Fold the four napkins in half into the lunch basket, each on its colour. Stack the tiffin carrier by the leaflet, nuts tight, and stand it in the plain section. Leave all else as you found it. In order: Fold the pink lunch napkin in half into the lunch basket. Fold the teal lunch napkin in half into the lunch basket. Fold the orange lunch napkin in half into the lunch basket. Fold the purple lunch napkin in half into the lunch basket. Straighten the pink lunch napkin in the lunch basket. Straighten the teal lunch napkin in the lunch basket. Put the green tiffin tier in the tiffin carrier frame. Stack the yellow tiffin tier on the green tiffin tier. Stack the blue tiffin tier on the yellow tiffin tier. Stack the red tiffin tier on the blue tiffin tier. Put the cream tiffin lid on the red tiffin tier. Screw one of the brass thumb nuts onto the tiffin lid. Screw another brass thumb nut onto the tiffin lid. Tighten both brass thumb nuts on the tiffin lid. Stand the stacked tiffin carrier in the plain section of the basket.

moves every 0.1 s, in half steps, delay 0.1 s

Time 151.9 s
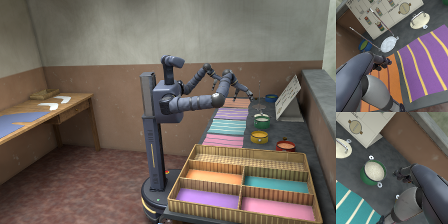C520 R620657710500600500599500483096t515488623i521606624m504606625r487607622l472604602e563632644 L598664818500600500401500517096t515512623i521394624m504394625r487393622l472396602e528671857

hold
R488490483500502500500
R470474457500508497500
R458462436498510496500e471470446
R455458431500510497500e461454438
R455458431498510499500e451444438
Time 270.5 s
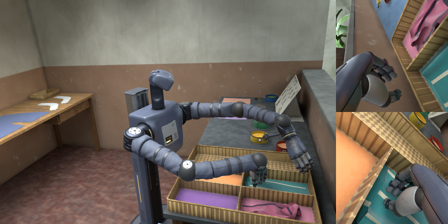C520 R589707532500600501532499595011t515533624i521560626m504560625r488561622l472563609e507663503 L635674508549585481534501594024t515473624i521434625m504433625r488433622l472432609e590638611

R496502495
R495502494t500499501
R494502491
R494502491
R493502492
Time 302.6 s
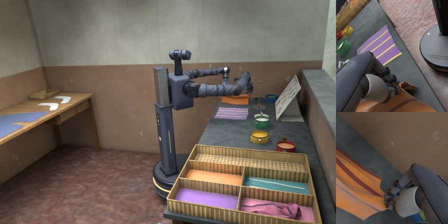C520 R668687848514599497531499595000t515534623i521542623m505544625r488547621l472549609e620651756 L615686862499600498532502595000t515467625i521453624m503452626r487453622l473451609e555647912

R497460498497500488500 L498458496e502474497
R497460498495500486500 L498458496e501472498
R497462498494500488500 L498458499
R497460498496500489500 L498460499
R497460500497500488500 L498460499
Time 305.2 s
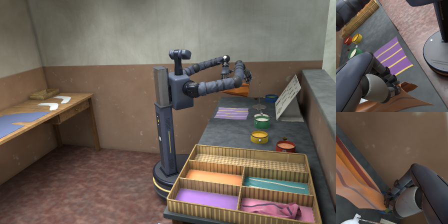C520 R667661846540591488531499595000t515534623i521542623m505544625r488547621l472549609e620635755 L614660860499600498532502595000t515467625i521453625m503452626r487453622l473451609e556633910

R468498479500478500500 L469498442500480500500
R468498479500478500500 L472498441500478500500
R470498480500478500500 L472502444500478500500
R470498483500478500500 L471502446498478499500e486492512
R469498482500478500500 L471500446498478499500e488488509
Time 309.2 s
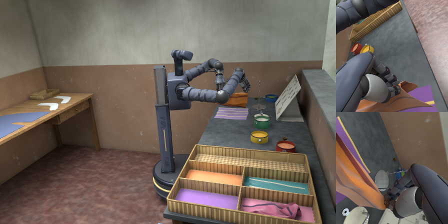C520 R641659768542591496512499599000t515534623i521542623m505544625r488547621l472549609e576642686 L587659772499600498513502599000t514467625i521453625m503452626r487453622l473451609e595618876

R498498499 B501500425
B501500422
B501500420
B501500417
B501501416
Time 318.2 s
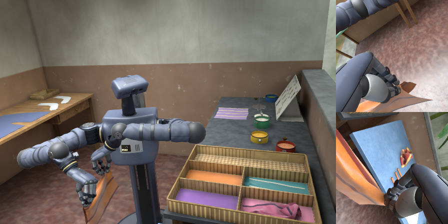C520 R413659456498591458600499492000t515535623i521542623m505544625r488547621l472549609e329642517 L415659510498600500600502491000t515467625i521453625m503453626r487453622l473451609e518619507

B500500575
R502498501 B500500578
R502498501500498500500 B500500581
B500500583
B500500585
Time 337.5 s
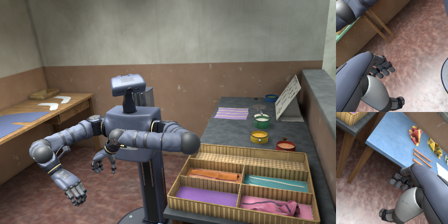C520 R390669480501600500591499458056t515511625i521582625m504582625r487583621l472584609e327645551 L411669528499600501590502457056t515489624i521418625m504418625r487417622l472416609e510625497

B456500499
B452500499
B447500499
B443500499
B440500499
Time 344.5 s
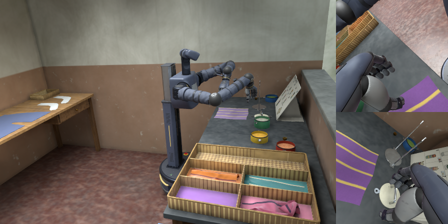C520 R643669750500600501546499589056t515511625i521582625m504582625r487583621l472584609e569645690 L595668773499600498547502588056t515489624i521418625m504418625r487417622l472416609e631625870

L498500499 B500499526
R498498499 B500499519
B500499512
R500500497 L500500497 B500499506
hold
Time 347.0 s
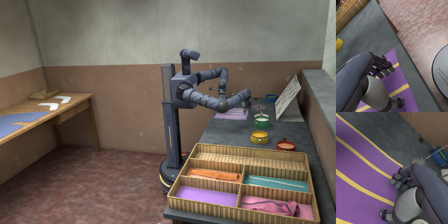C520 R644706781500600501532499595056t515511625i521582625m504582625r487583621l472584609e582664702 L592705795499600499532502595056t515489624i521418625m504418625r487417622l472416609e621644894

R500504500 L500504500
R500508500 L500508500e501498498
R499510502 L500512500e502498497
R499510502 L501512498
R499510502 L500510497
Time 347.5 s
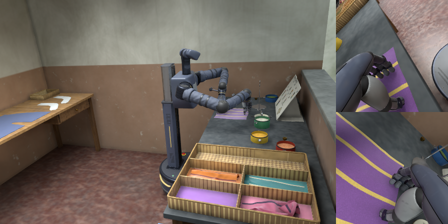C520 R644708781500600501532499595056t515511625i521582625m504582625r487583621l472584609e582664702 L593707795499600499532502595056t515489624i521418625m504418625r487417622l472416609e621644893

R500508500 L501510498
R500504500
hold
hold
Rt500505500i500496500m500496500r500496500l500496500 Lt500495500i500504500m500504500r500504500l500505500
Rt500506500i500495500m500495500r500495500l500495500 Lt500494500i500505500m500505500r500505500l500506500
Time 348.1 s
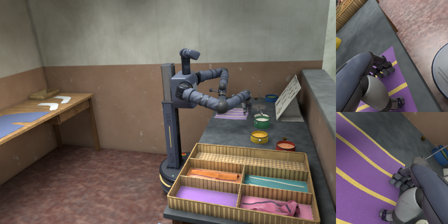C520 R644709781500600501532499595056t515511624i521582625m504582625r487583621l472584609e582665702 L593709795499600499532501595056t515489624i521418625m504418625r487417622l472416609e622644893

Ri500495500r500495500 Li500505500r500505500l500506500
R500504500i500495500m500495500r500495500l500495500 Li500505500m500505500r500505500l500506500
Ri500495500m500495500r500495500l500495500 Li500505500m500505500r500505500l500506500
Ri500495500r500495500l500495500 Li500505500m500505500r500505500l500506500
Rt500501500i500495500m500495500r500495500l500495500 Lt500499500i500505500m500505500r500505500l500506500
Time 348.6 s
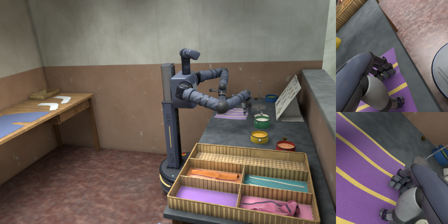C520 R644709781500600501532499595047t515512625i521574625m504574625r487575621l472576609e582665702 L593709795499600499532501595047t515487624i521424626m504426625r487425622l472426609e622644893

Ri500495500m500495500r500495500l501495500 Li500506500m500505500r500505500l500505500
Ri500495500m500495500r500495500l501495500 Li500506500m500505500r500505500l500505500
Rt500501500i500495500m500495500r500496500l500495500 Li500506500m500505500r500505500l500505500
Ri500495500m500495500r500496500l500495500 Li500507499m500505500r500505500l500505500
Ri500494500m500495500r500496500l500495500 L500504503i500508499m500505500r500505500l500505500
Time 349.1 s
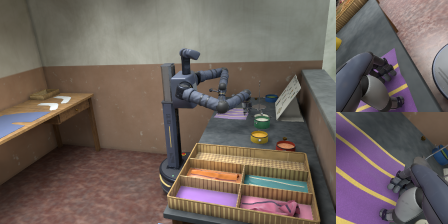C520 R644709781500600501532499595040t515512625i521567626m504567625r487568621l472568609e582665702 L593708794499600498532502595041t515487624i521428626m504433625r487433622l472434609e622645893

Ri500494500m500495500r500496500l500495500 Li500508499m500505500r500505500l500505500
Ri500493500m500495500r500496500l500495500 Li500505500m500505500r500505500l500505500
Ri500492499m500495500r500496500l500495500 Lt500501500i500504500m500505500r500505500l501505500
Ri500491499m500495500r500496500l500494500 Li500505500m500505500r500506500l501505500
Ri500497499m500495500r500496500l500494500 Li500506500m500505500r500506500l500505500
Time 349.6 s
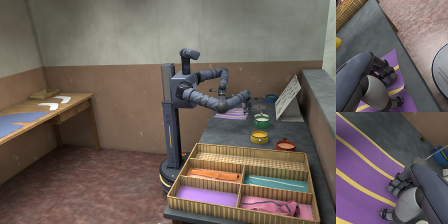C520 R644708781500600502532498595033t515512625i521562626m504559625r487561621l472560609e582665702 L593709795499600498532502595032t515486624i521437626m504441625r487441622l472442609e622645893

Ri500499499m500495500r500496500l500494500 Li500506500m500505500r500506500l500505500
Rm500495500r500495500l500494500 Li500502499m500505500r500506500l500505500
Rm500495500r500495500l500494500 Lm500505500r500506500l500505500
Rm500495500r500495500l501495500 Lm500505500r500506500
Rm500494500r500495500 Lm500505500
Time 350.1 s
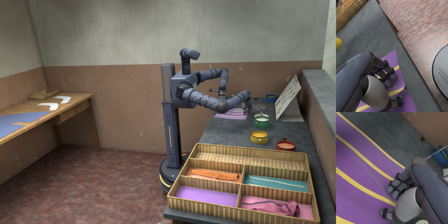C520 R644708781500600501532499595028t515513625i521559625m504553626r487554621l472551610e582665702 L593709794499600498532502595028t515487624i521438626m504448626r487450622l472450609e622645893

Rt500510499i500498499m500499499l501502500 Lt500491500i500503499m500501499r500499499l500497500
Rt501516499i500495499m500498498r500497500l500502500 Lt501485499i500504499m501502498l500498500
Rt501519498i500493499m500497498r500498500 Lt501482498i500507499m501503498r500498500
Rr500498500l500499500 Lt501484498m500504499r500501500l500501500
Rt501513498i500495499m500496500r500497500l500498500 Lt501488498i499505499m500504499r500502500l500502500
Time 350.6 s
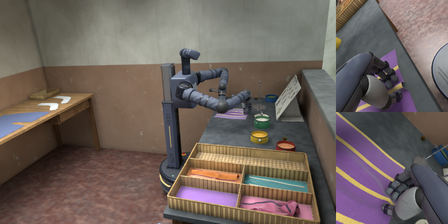C520 R644709781500600501532499595011t515525624i521554624m504549624r487549622l473551610e582665702 L593709795499600499532501595011t515474624i521444624m504452624r487450622l472449609e622645893

Rt500509498i500495499m500496499 Lt501492499i499505499m500504500r500502500
Rt500507498m500496499 Li500505499l501502500
Rt500505499i500497499 Lt500496499
Ri500497500 Lt500495499i500504499
Lt500494499
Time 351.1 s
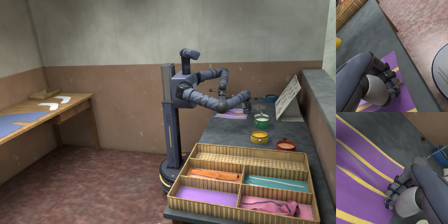C520 R644709781500600501532499595000t516535622i521549624m504545624r487547622l472549610e582665702 L593709795499600498532502595000t516467623i521449624m504454625r487453622l473451609e622645893

Rt500505499i499496499
Li500504500
hold
Ri500496499 Lt500493498
Rt501507498i500495498 Lt500491497i499505498
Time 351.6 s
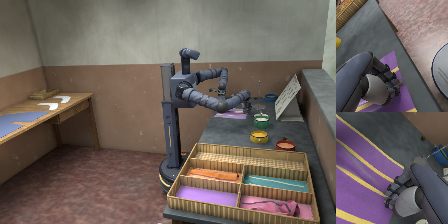C520 R644709781500600501532499595000t515535623i520549624m504545624r487547622l472549610e582665702 L593709795499600498532502595000t516467623i521451625m504454625r487453622l473451609e622645893

Rt501509498i500494498m501498499 Lt501489497i499506498m500503498
hold
hold
R500502500500498500500t500510497i499493498m500497499 Lt501489497
Li500506497
R500504500
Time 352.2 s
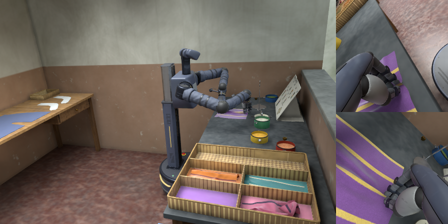C520 R644709781500600501531499595000t516535623i521548625m505546625r487547622l472549610e582665702 L593709795499600498532502595000t516466623i521452625m504454625r487453622l473451609e622645893

R500502500i499493497 L500500500
R498496499 L500494500
R498490499 L500488500
R500484500 L500484500
R500484500 L499482502
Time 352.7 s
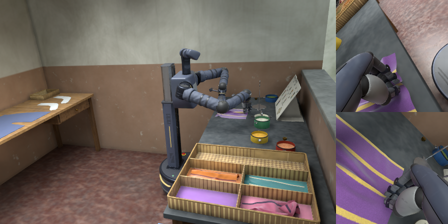C520 R644708781500600501531499595000t516535623i521548625m504545625r487547622l472549610e582665702 L593708795499600499532502595000t516465623i521451625m504453625r487453622l473451609e622644893

R500484500 L500482500
R502484501 L500482500
R502484501 L498484499
R500484500 L500484500
R500484500 L500484500
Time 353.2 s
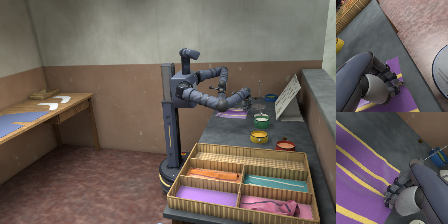C520 R644704781500600501531499595000t516535623i521548625m504545625r487547622l472549610e582663702 L593703795499600499532502595000t516465623i521451625m504454625r487453622l473451609e621642894

R500484500 L500484500
R500484500 L499486502
R500486500 L499486502
R500492500
L500496500
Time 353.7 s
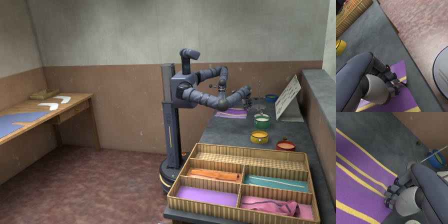C520 R644700781500600501531499595000t516535623i521548625m504545625r487547622l472549610e583661702 L593699795499600499532502595000t516465623i521451625m504454625r487453622l473451609e621640894

hold
hold
R502480497498500493500 L502480497
R504458495497500488500 L503458492
R504448495495500486500 L504450491
R504450495495500486500 L506450492
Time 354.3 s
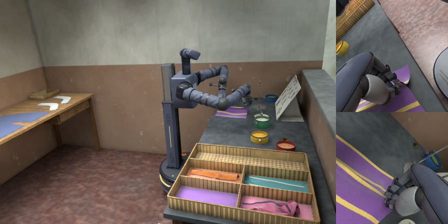C520 R645695780505600500531499595000t516535623i521548625m504545625r487547622l472549610e583658701 L593694794499600498532502595000t516465623i521451625m504454625r487453622l473451609e621637894

R506450495495500486500 L508452493e498470496
R505450494495500486500 L506452495
R502450494495500486500e499466492 L505450494
R502450494495500486500 L504450495
R504452495495500486500 L504450495
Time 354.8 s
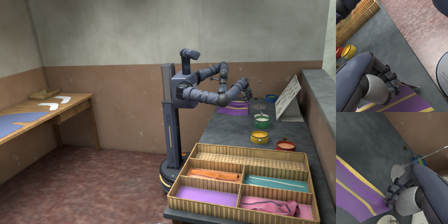C520 R646681779517598495531499595000t516536623i521548625m504545625r487547622l472549610e582651699 L595681792499600498532502595000t516465623i521451625m504454625r487453622l473451609e620631893

R504452495495500486500 L505452494
R504452495495500486500 L506452492
R505452494495500486500 L506452492e498474493
R505452494495500486500 L505452494
R505452494496500485500 L505452494
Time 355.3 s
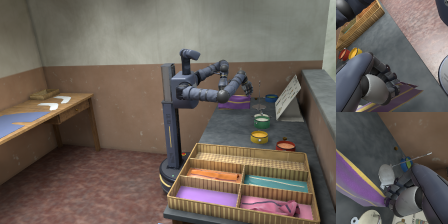C520 R648668777530595491531499595000t516536623i521548625m504545625r487547622l472549610e582644698 L596667791499600498532502595000t516465623i521451625m504454625r487453622l473451609e620625891

R505452494496500485500 L505450494
R505456494497500488500 L504454495
R502472497498500493500 L501472498
L500490500
hold
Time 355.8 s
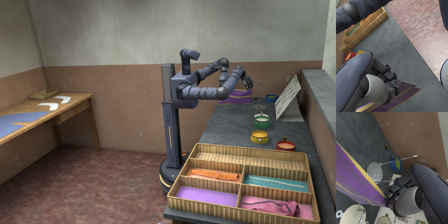C520 R649657775540591488531499595000t516536623i521548625m504546625r487547622l472549610e581638697 L597656789499600498532502595000t516465623i521451625m504453625r487453622l473451609e619621890

hold
hold
hold
hold
hold
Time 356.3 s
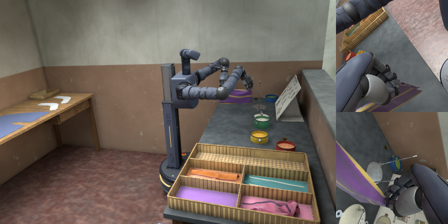C520 R649657776540591488531499595000t516536623i521548625m504546625r487547622l472549610e581638697 L598656789499600499532502595000t516465623i521451625m504453625r487453622l473451609e620621889

hold
hold
hold
B500500499
B500500494
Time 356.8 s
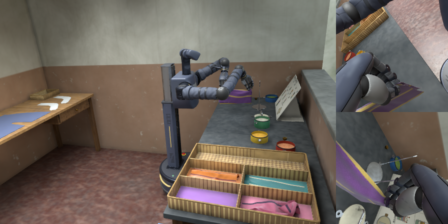C520 R649657776540591488531499595000t516536623i521548625m504546625r487547622l472549610e581638697 L598656789499600499532502595000t516465623i521451625m504453625r487453622l473451609e620621889

B500500487
B500500480
B500500474
R500500497 L498500499 B500500468
L498500499 B500500462
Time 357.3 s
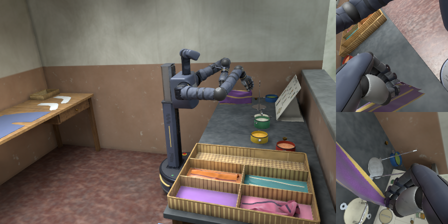C520 R647657768539591486536499593000t516536623i521548625m504546625r487547622l472549610e575638694 L597656785499600499537502593000t516465623i521451625m504453625r487453622l473451609e624621884

R500500497 B500500456
B500500450
L498500499 B500500445
B500500440
B500500436
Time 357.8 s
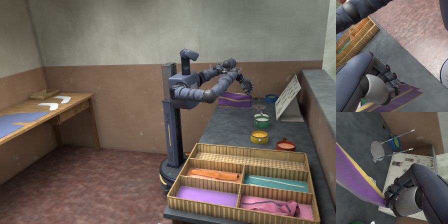C520 R639657746536591480551499586000t516536623i521548625m504546625r487547622l472549610e555638685 L592656771499600499553502585000t516465623i521451625m504453625r487453622l473451609e636621864

R500500497 B500500432
B500500428
B500500424
B500500421
B500500419
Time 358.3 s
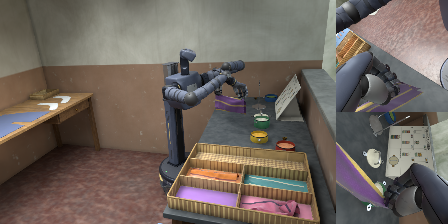C520 R619657716530591471572499570000t516536623i521548625m504545625r487547622l472549610e523638679 L581656752498600499573502569000t515465623i521452625m504453625r487453622l473451609e647621831

B500500417
L497500500 B500500415
B500500414
B500500414
B500500414
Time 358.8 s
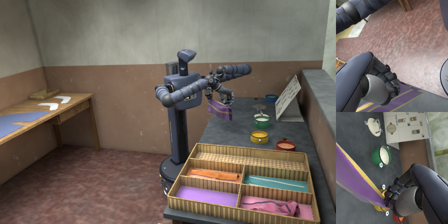C520 R587657688519591463590499544000t516536623i521548625m504545625r487547622l472549610e483638683 L561656735498600500590502543000t515465623i521452625m504453625r487453622l473451609e648620789

B500500414
B500500415
B500500417
B500500420
B500500422
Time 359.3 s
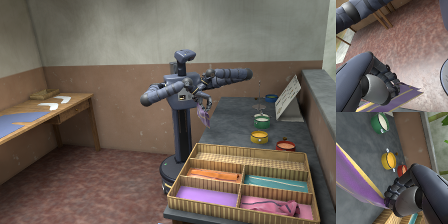C520 R546657672507591459599499514000t516536623i521548625m504545625r487547622l472549610e446638699 L536656724498600500599502512000t515465623i521452624m504453625r487453622l473451609e636620748

B500500425
B500500429
B500500433
B500500437
R502498501 B500500442
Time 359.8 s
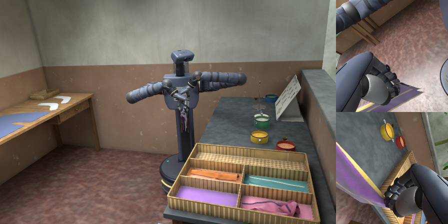C520 R509657668495591459599499486000t516536623i521548625m504545625r487547622l472549610e420638722 L513656721499600501599502485000t515465623i521452624m504453625r487453622l473451609e616620717

B500500448
B500500453
L503498500 B500500458
B500500464
R501500498 B500499471
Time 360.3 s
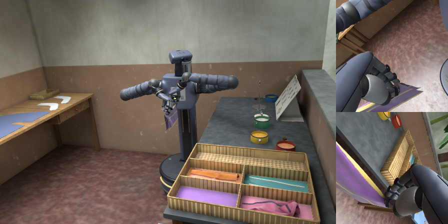C520 R483657672488591460595499468000t516536623i521548625m504545625r487547622l472549610e406638741 L498656723499600501594502466000t515465623i521452624m504454625r487453622l473451609e597620699

B500499477
R503500500 B500499483
R503500500 L503500500 B500499490
hold
L502500501 B502499500
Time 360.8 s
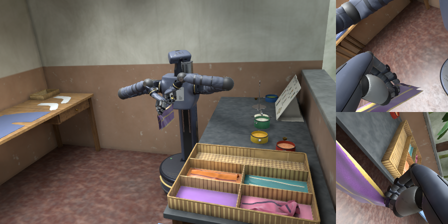C520 R473657675485591461592499460000t516536623i521548625m504545625r487547622l472549610e401638750 L491656725499600501591502459000t515465623i521452624m504454625r487453622l473451609e589621693

B507499500
B512499501
B516500502
B521500503
B526500502
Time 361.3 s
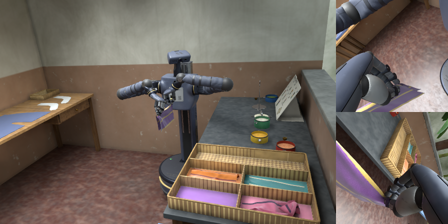C520 R470657671484591461592499460000t516536623i521548625m504545625r487547622l472549610e399638746 L489656721499600501591502458000t515465623i521452624m504453625r487453622l473451609e587621689

B530500502
B534500503
B539500502
B543500502
B547500502
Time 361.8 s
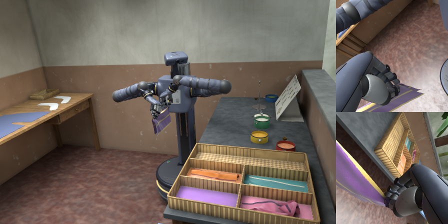C520 R464656656484591461592499460000t516536623i521548625m504545625r487547622l472549610e393638731 L483656706499600501591502458000t515465623i521452624m504454625r487453622l473451609e580621673

B550500502
B553500501
B557500501
B560500501
B563500501
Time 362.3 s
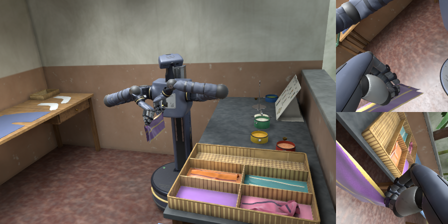C520 R453656630484591461592499460000t516536623i521548625m504545625r487547622l472549610e382638705 L472656680499600501591502458000t515465623i521452624m504453625r487453622l473451609e569621648

B566500501
B568500500
B569500500
B571500500
B573500501
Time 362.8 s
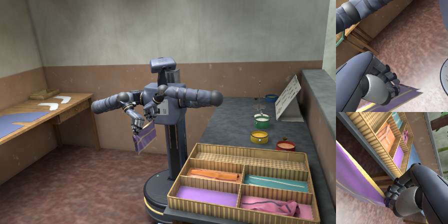C520 R439657597484591461592499460000t516536623i521548625m504545625r487547622l472549610e368638673 L458656647499600501591502458000t515465623i521452624m504453625r487453622l473451609e555621615

B575500501
B575500500
B576500500
B576500500
B576500500
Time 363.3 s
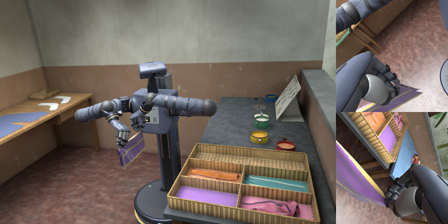C520 R423657560484591461592499460000t516536623i521548625m504545625r487547622l472549610e352638636 L442656610499600501591502458000t515465623i521452624m504454625r487453622l473451609e539621578

B576500500
B575500500
B574500500
B573500499
B572500499
